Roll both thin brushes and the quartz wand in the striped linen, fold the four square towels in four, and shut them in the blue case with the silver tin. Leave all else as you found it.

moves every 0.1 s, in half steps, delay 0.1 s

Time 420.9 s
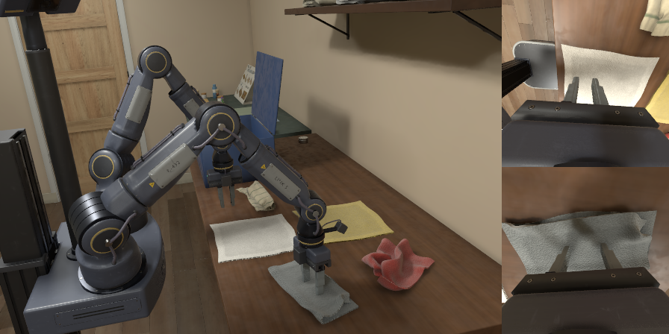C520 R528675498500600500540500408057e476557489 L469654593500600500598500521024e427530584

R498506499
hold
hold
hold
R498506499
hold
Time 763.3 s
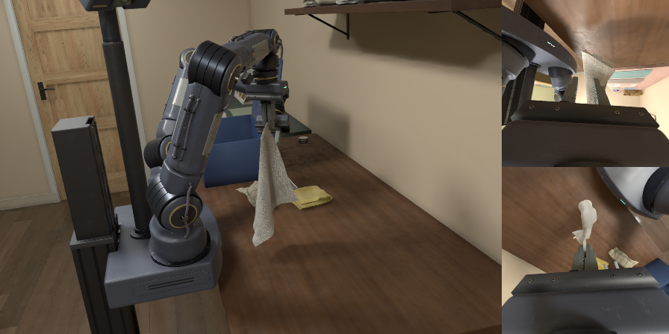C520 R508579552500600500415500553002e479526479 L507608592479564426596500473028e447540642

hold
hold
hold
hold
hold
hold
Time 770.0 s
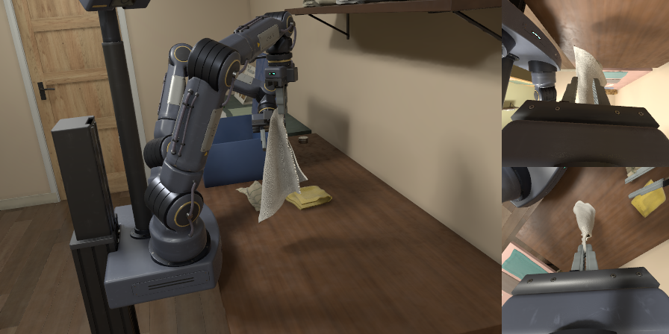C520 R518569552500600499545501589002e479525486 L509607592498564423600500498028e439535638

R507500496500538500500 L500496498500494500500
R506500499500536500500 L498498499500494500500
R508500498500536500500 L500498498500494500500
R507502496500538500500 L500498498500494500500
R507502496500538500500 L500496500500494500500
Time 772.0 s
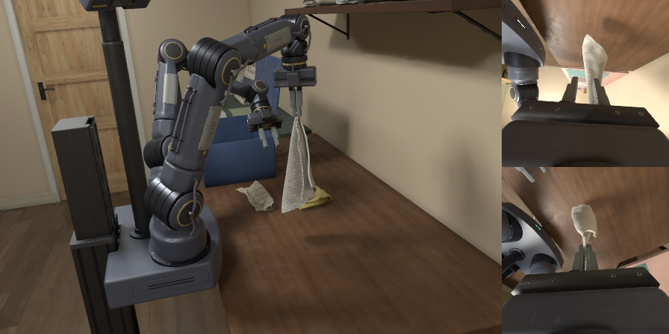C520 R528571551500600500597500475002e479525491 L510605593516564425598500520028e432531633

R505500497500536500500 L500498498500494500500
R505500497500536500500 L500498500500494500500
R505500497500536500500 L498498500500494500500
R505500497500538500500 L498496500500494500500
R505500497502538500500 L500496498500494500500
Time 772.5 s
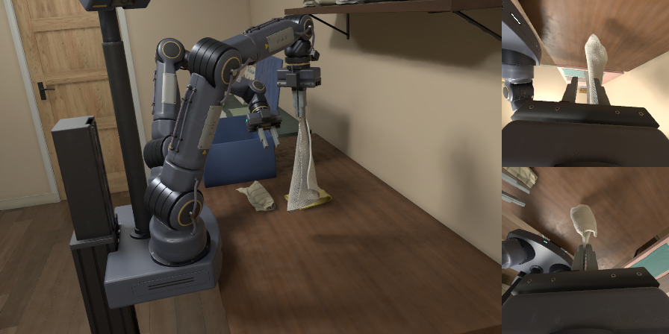C520 R530572550499600499583500444002e479525492 L510605593520564426597500526028e430530632

R505500497502536500500 L500498498500494500500
R505500497500536500500 L500498498502494500500
R505500497500538500500 L500498500502494500500
R505500497500538500500 L500498500500494500500
R505500495500538500500 L498498499500494500500
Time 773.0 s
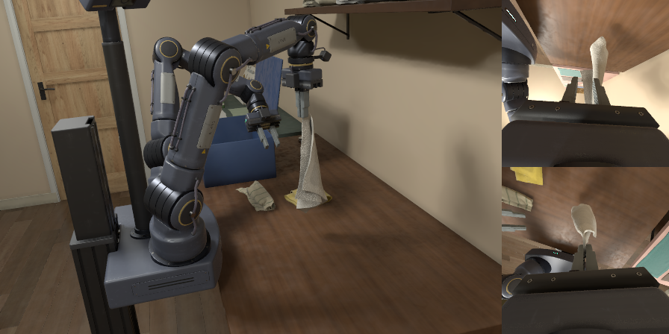C520 R532572550499600500559500419002e479525493 L511605594524565427595500531028e429529630

R503500495500536500500 L498496499500494500500
R503500497500536500500 L500496498500494500500
R505500497500536500500 L500498500500494500500
R505500497500538500500 L500498500500494500500
R505500497500538498500 L500498500500494500500
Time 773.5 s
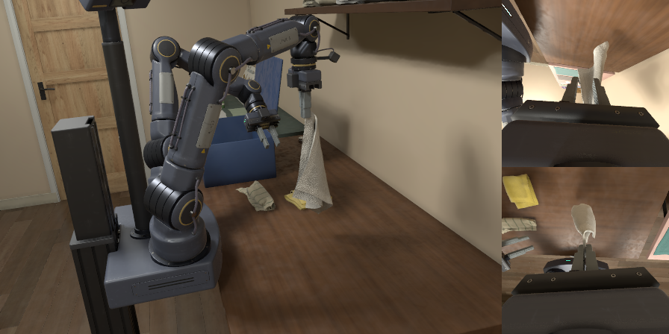C520 R533572549499600500530500404002e479525494 L511605594528564429593500536028e427528629

R505500497500536498500 L498498499500494500500
R505500497500536500500 L498498499500494500500
R505498497500538500500 L500496500500494500500
R505498497502538500500 L500496500500492500500
R505500497502536500500 L500498500
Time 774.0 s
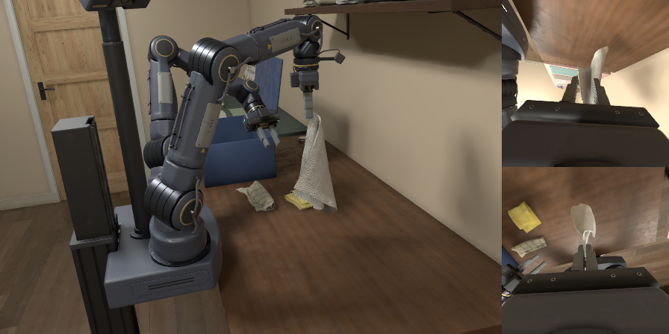C520 R535572549500600500496500400002e479525496 L511604594532564430591500542028e426527627

R503500495500532500500 L500498498502494500500
R503500497500528500500
R501500498500520500500 L498498499500496500500
R501500498500514500500
R500498498
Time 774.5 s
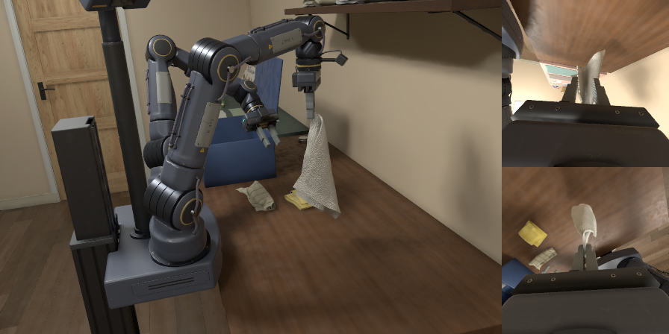C520 R537573549499600500472500404002e478525497 L511604594535565432589500546028e424526626

hold
hold
hold
hold
hold
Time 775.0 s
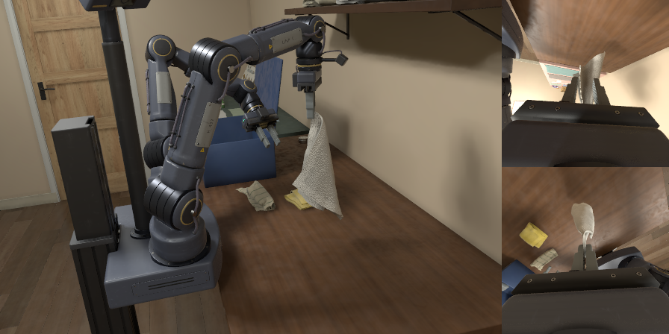C520 R537573549499600500470500405002e479525497 L511604594535565432589500546028e424526626

hold
hold
hold
hold
hold
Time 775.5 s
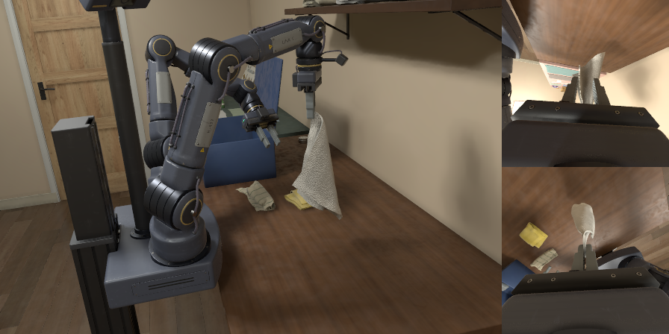C520 R537573549499600500470500405002e479525497 L511604594535565432589500546028e424526626

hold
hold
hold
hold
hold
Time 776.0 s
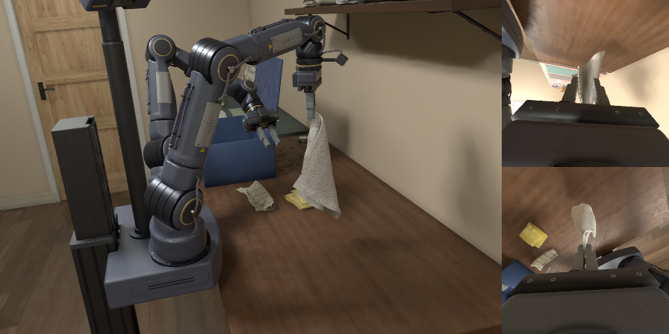C520 R537573549499600500470500405002e479525497 L511604594535565432589500546028e424526626

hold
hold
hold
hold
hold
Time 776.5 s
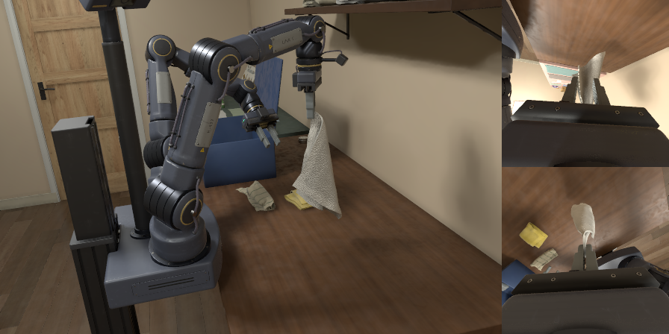C520 R537573549499600500470500405002e479525497 L511604594535565432589500546028e424526626

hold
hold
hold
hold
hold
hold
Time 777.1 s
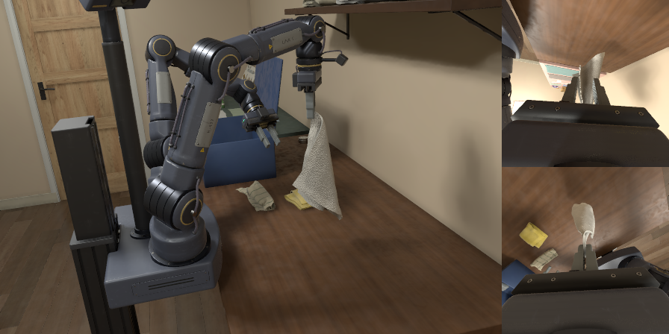C520 R537573549499600500470500405002e479525497 L511604594535565432589500546028e424526626

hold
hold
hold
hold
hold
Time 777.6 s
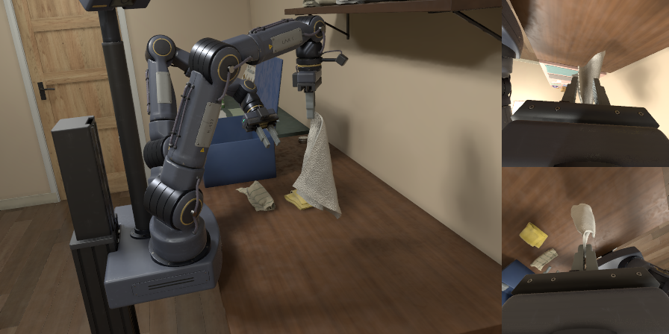C520 R537573549499600500470500405002e479525497 L511604594535565432589500546028e424526626

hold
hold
L500500492
L500504485500498498500
L503508479
L505510472498498499503
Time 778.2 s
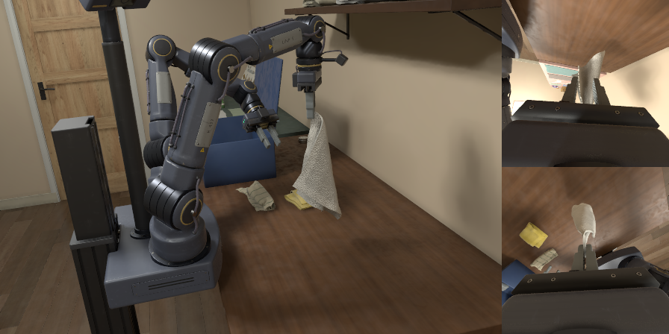C520 R537573549499600500470500405002e479525497 L512605593535564432589500546028e424526626

L507514463498498499500
L508518459498496499500
L508518457498496499495
L508518457497496497500
L507518455497496497500
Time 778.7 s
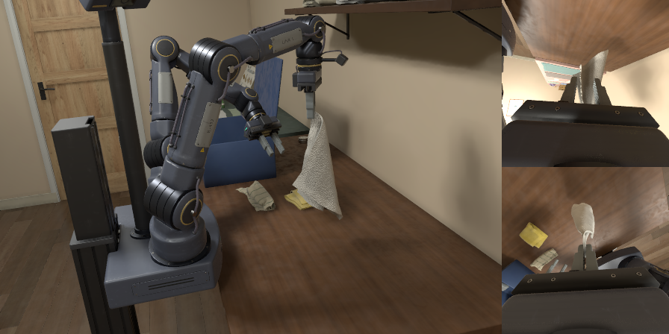C520 R537573549499600500470500405002e479525497 L514609584538562432587500548031e427527628

L508518457498496499500
L510518456498496499500e526516520
L509518454498496499500e528518522
L508518457498494499500e530516521
L508518457497496497500
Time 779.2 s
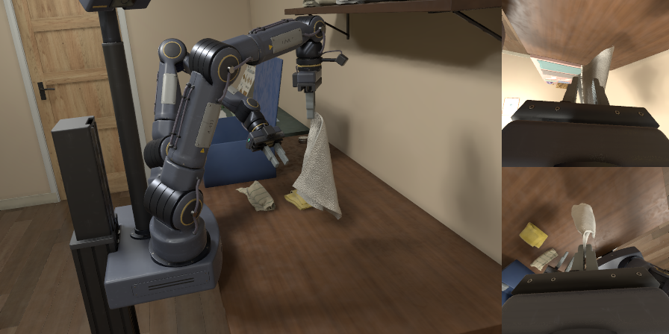C520 R537573549499600500470500405002e479525497 L517614572541560431586500552026e434531633

L508518457497496497503
L510518456
L510520456500496498500
L512522460500496498495
L515524463
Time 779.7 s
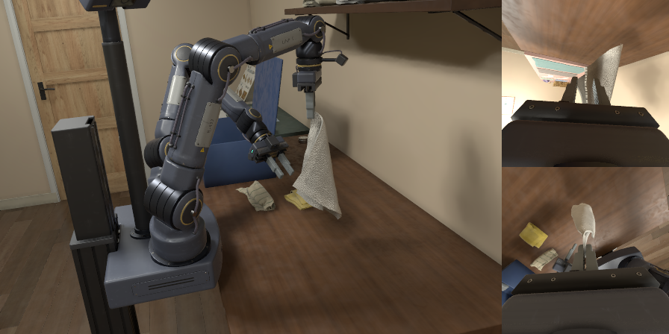C520 R537573549499600500470500405002e478525497 L519619561545558432584499554029e444536638

L520526464
L520526466500500500506
L521524468
L515522471
L513518476
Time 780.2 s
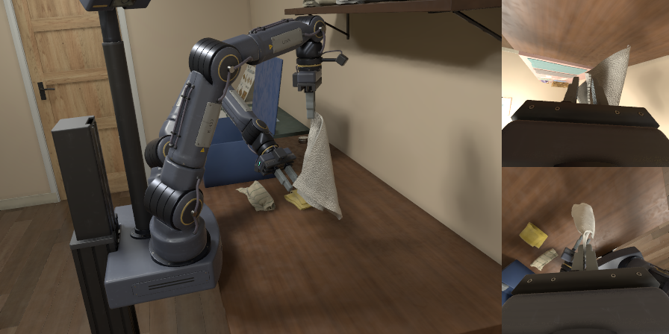C520 R537573549499600500470500405002e478525497 L525626552545558432583500555024e459546641

L510512481
L507508486
L502504493
hold
hold
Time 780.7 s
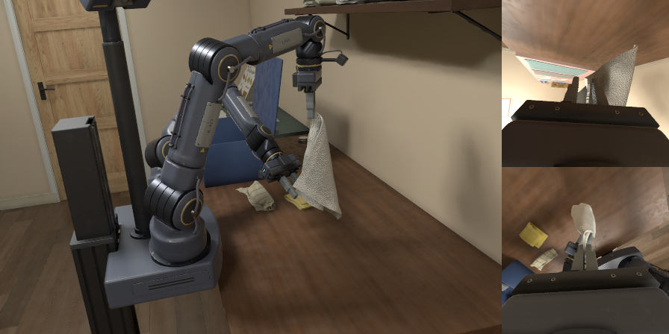C520 R537573548499600500470500405002e478525497 L527630548545558432583500555024e466551642

L498500499500500500491
hold
hold
hold
L498498499500500500494
hold
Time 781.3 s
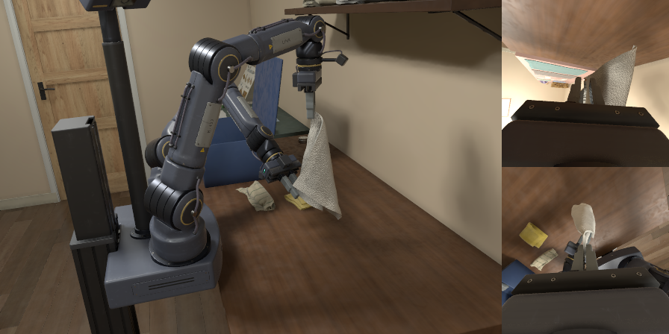C520 R537573549499600500470500405002e478525497 L527630548545558432583500555015e466552642

L500498498500500498495
hold
L498500500500500500500
hold
hold
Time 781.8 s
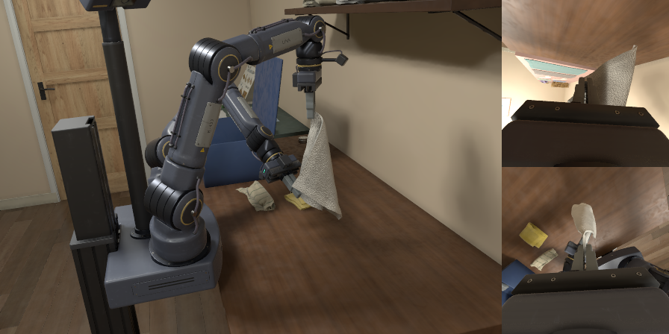C520 R537573549499600500470500405002e478525497 L527630548546557432583499555003e466552643

L498498499500500500490
hold
hold
hold
hold
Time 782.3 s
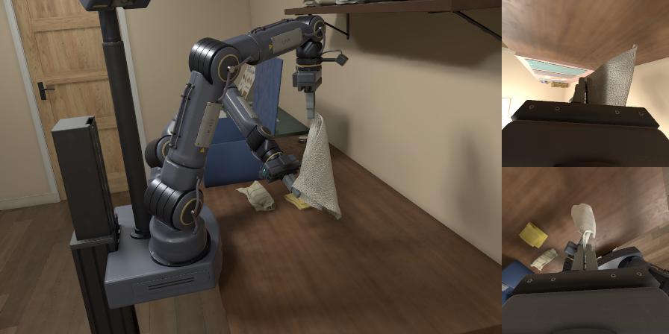C520 R537573549499600500470500405002e478525497 L527630548545557432583499555003e466552642

hold
hold
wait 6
R498500499500502500500
R499500496 L500498502500502500500
R499502496502504501500 L502498508502502501500
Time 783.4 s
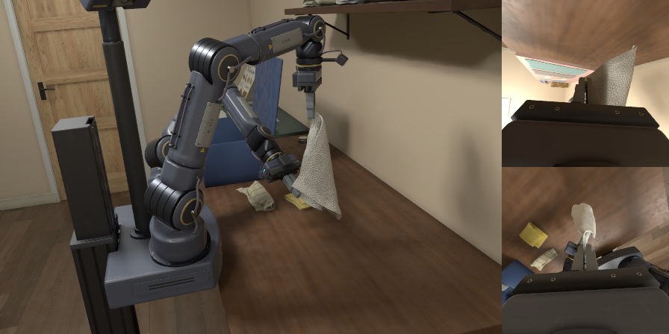C520 R537573549499600500470500405002e478525497 L527630548545557432583499555003e466552642

R500504494503508503500 L503498514502504501500
R502506493503510503500 L502498518504506501500
R504508493503512505500 L504498524505506503500
R504508491504512507500 L507494529507506504500
R505510488504514507500 L508494531507508504500
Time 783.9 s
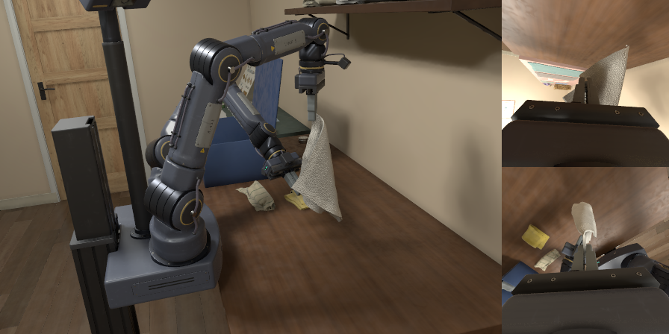C520 R538574547497600503463501407002e479525497 L529630552542560432585499552003e463545637

R505510488506514507500 L506496532507508502500
R506510490506514507500 L506496532507510504500
R504510493504514507500 L506496532507510504500
R504510491504514507500 L507496529507508504500
R504510491506514507500 L508496531507508502500
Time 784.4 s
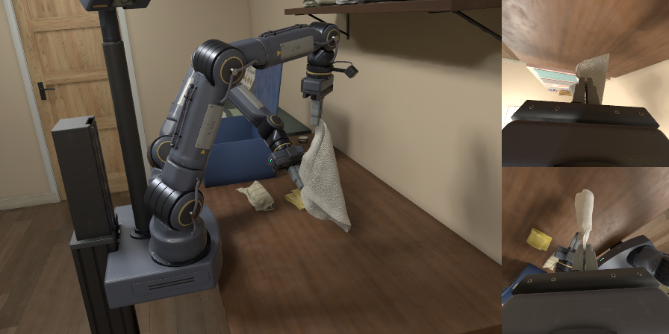C520 R540577545490599508452502412002e481526495 L531629560534566433589499545003e460537629

R506508490506514507500 L507494529507508504500
R506508490504516507500 L507494527507508504500
R506510490504514507500 L508492525509508504500
R504510491506514507500 L510492522509508504500
R506510490506514507500 L508490516509506504500
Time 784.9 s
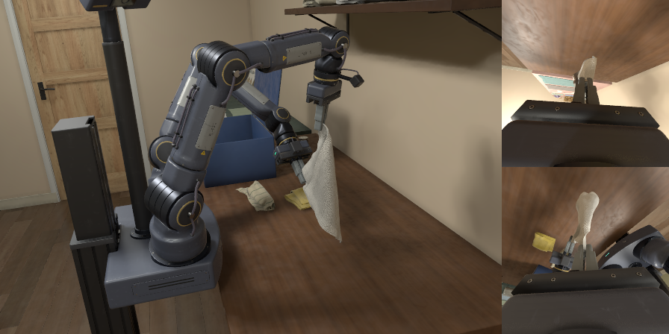C520 R541580543485598513441502419002e483527494 L534628568527571435592500539003e460536626

R506508490503514505500 L507490513509504504500
R506510490504514507500 L507490513511504503500
R504510493506514507500 L507488513511504503500
R506510492506514507500 L509488510511504503500
R506508490504514507500 L508488508511504503500
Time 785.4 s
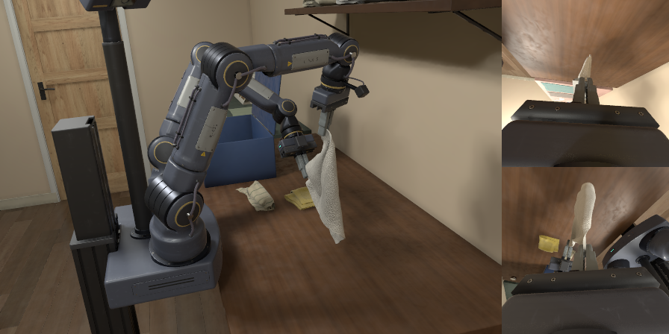C520 R543583541481596520431502427002e485527492 L536625572522578441594500535003e461534622

R506510490506514507500 L508488508511504503500
R506510490506514507500 L507488511511504503500
R506510490508514506500 L507488511511506503500
R506512492508514506500 L509488510509506504500
R508512492510512506500 L508488508509504504500
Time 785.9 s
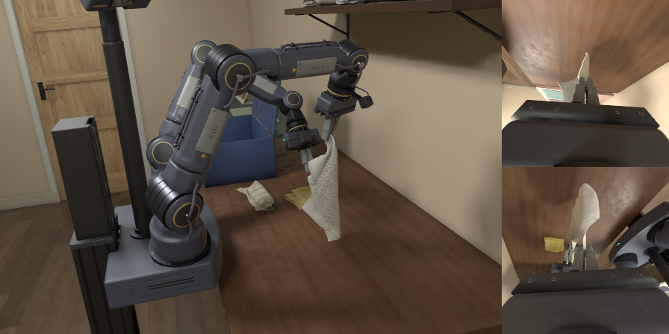C520 R546586538478593528423501436002e487528491 L539622575518584449595499531003e462533618

R509512494510512506500 L506488509511504503500
R509512494510512506500 L507488511511504503500
R506512492509512504500 L507488511511504503500
R508514492509512504500 L508488508511504501500
R508512492510512506500 L508488508511504501500
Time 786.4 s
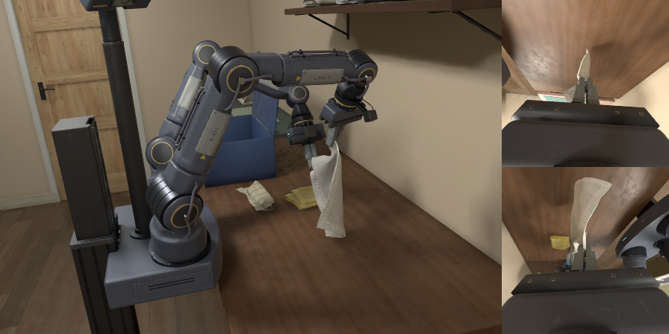C520 R548590537477590538416501445002e488529488 L541619578513589456596500528003e464533615

R508514492510512506500 L506488509509504504500
R509512494510512506500 L506486509511504503500
R509512494510512506500 L506486507511502503500
R508512492509512504500 L504488507511502503500
R510514491511514503500 L504488507511502503500
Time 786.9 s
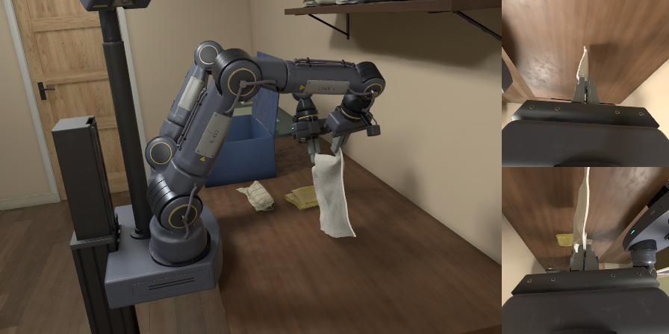C520 R551593535476584548411501454002e490531485 L544616580510593464597500525003e466533612

R508512492512512505500 L503486505511502503500
R508512492510512506500 L503486503511502503500
R509512494510512506500 L503488503511502501500
R509512494510512506500 L501488504513502501500
R509512494511512503500 L501486504511502503500
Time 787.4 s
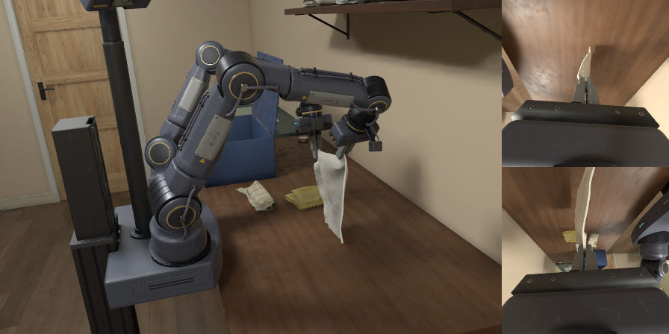C520 R554597533479578558406501465002e492532482 L545613581506596474597500524003e467533608

R509514494511512503500 L503486503511502503500
R509514494512510505500 L503486505511502503500
R509516494512510505500 L501488504513502503500
R509514496511510503500 L501488504511502501500
R505514497511508501500 L501488504509502502500
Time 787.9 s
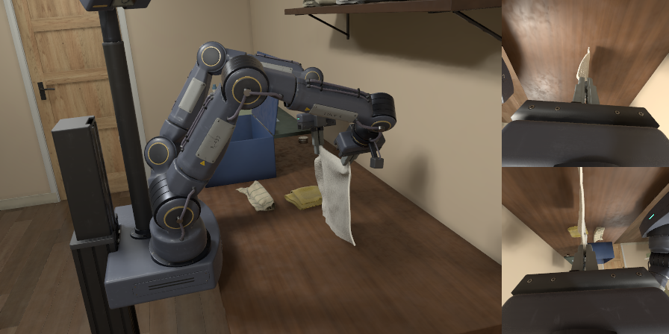C520 R557601531481571568403500474002e494534480 L546610582503599484597500523003e469533604

R503512497511506501500 L501488506509502502500
R503508497507504502500 L499492504
R503504497504504501500 L499494502504502501500
hold
R498500499 L498498500
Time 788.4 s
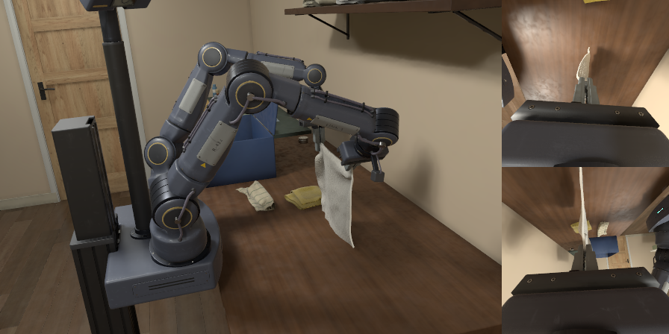C520 R559604530484565574402500479002e496536478 L547608583502600491598500521003e470533602

hold
hold
hold
hold
hold
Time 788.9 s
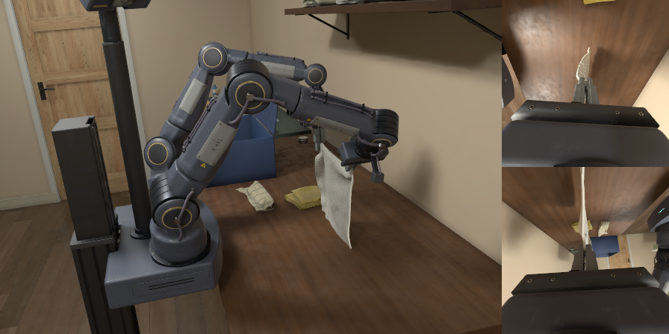C520 R559604530484565575402500479002e496536477 L547608583502600491598500521003e470533601

hold
hold
hold
hold
hold
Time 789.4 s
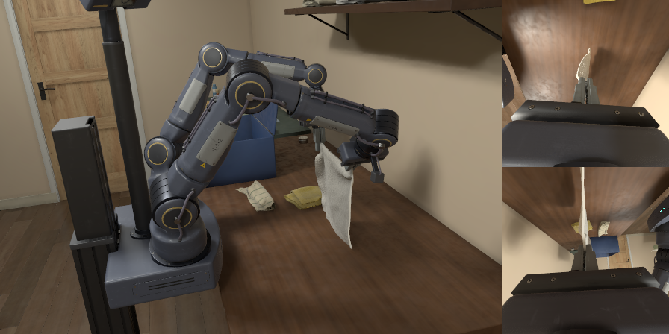C520 R559604530484565575402500479002e496536477 L547608583502600491598500521003e470533601

hold
hold
hold
hold
hold
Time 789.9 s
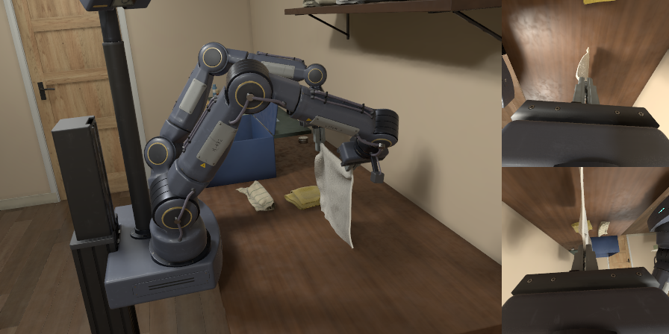C520 R559604530484565575402500479002e496536477 L547608583502600491598500521003e470533601

hold
hold
hold
R498502500 L499504502
R500508502499500502500 L500508502
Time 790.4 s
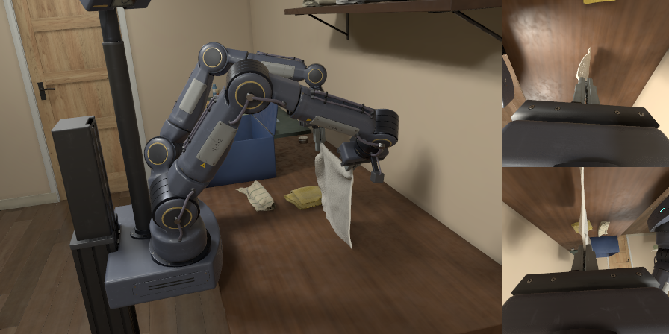C520 R559604530484565575402500479002e496536477 L547608583502600491598500521003e470533601

R503516503 L503514503499500502500
R505522503497500503500 L505520503499500504500
R509526502495500503500 L507526504499500504500
R511528503495500505500e525518518 L509528504499500504500
R514532505e528522520 L512530505499500504500
